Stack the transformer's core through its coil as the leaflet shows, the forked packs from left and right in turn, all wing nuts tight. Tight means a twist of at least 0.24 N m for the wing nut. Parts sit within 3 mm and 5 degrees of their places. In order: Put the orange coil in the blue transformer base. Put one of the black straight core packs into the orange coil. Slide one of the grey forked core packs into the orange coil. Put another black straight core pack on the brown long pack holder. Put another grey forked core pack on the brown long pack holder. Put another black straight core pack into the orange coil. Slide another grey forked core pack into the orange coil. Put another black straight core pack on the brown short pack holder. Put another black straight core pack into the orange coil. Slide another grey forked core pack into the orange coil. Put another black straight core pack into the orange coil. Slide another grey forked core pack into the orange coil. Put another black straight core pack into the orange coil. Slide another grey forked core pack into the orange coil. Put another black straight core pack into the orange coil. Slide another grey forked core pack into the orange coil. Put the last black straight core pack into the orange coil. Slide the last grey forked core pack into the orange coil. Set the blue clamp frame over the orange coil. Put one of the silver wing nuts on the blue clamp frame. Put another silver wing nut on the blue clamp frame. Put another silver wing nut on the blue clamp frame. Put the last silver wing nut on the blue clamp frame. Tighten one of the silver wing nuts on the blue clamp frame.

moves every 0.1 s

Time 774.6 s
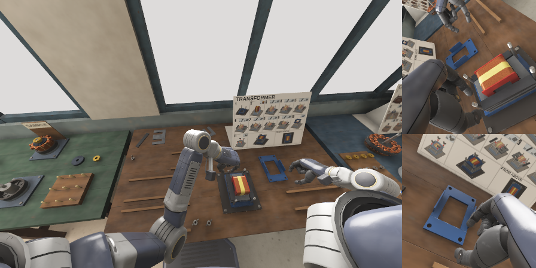C550 R603643315482598499492499600024t515520624i515574625m506543574r490541566l479539559e603600213 L528633316505600500401505490013t515473624i515433625m506457573r490458563l479461558e474628260

hold
Lr500501501
L499501499r500501501
L497501499t500502500i500498500
L489500499500497500500r500501501
L479498499500493501500
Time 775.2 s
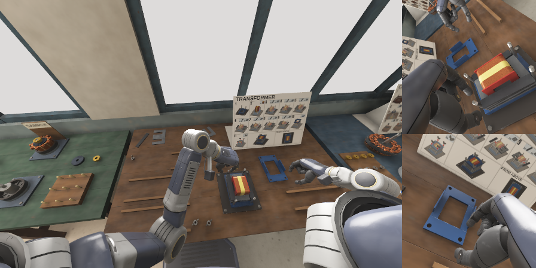C550 R603643315482598499492499600024t515520624i515574625m506543574r490541566l479539559e602600213 L526633316505600500401505488016t515475624i515431625m507457574r490460566l479461559e474628260

L469497500500489501500
L462497501500487501500
L459497501500486502500
L459498501499486502500e492504494
L459498501499486502500e493503494
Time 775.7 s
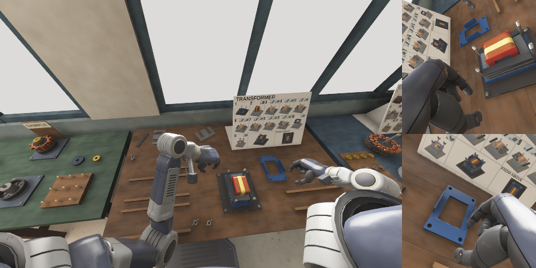C550 R603643315482598499492499600024t515520624i515574625m506543574r490541566l479539559e603600213 L506631317503600501407503464017t515476624i515431625m507457574r490460566l479461559e467632256

L460498500500486502500e492503495
L459498501500486502500
L459498501499486501500
L462498501499486501500
L464499502500485501500
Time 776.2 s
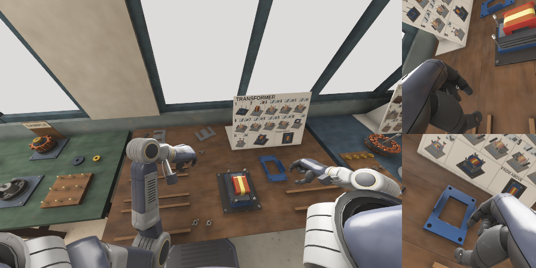C550 R603643315482598499492499600024t515520624i515574625m506543574r490541566l479539559e603600214 L484629318500600500420500441017t515476624i515431625m507457574r490460566l479461559e462634253

L465500502500485501500
L466501503500484500500
L466502503500484500500
L465503503500484501500
L465502503500484501500
